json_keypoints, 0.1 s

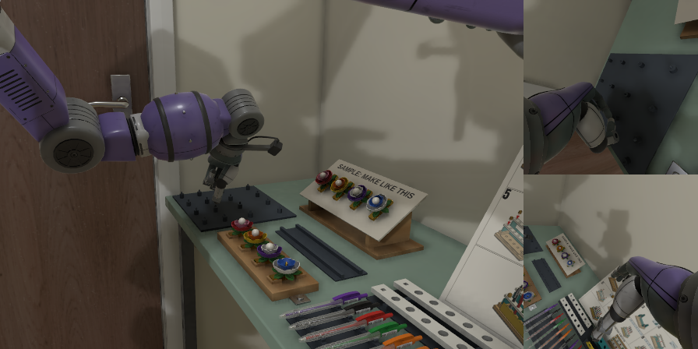R 493 -163 372, 0 0 -100, 95 30 0, 96, tips 15 -12 123, 21 106 124, 4 106 125, -13 107 122. L 479 360 23, -37 7 -93, -47 -88 12, 2, tips 18 -34 106, 18 -56 108, 7 -45 64, -10 -42 58. Base. Camera 83 -458 339, 51 82 -27, 85 -53 1
{"right": {"points": [493.2, -162.6, 491.8, 437.9, -180.4, 371.9, 548.5, -145.2, 371.8], "thumb": [15.0, -12.0, 123.1], "index": [21.1, 105.7, 124.2], "middle": [4.0, 106.2, 125.3], "ring": [-12.5, 106.7, 121.6]}, "left": {"points": [523.1, 352.1, 134.0, 474.1, 350.8, 24.0, 484.2, 369.7, 21.4], "thumb": [17.7, -34.0, 106.2], "index": [18.5, -56.4, 108.0], "middle": [6.8, -44.7, 64.5], "ring": [-9.9, -42.0, 57.6]}, "base": [0.0, 0.0, 0.000]}

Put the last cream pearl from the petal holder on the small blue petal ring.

{"right": {"points": [493.0, -162.9, 491.9, 437.7, -180.6, 371.9, 548.3, -145.6, 371.8], "thumb": [14.9, -11.9, 123.1]}, "left": {"points": [518.3, 353.5, 137.7, 478.6, 349.1, 24.1, 490.3, 365.1, 21.2], "thumb": [18.4, -37.3, 104.8], "index": [19.6, -52.7, 106.6], "middle": [6.8, -44.8, 65.1], "ring": [-9.8, -41.2, 58.3]}, "base": [0.0, 0.1, 0.000]}
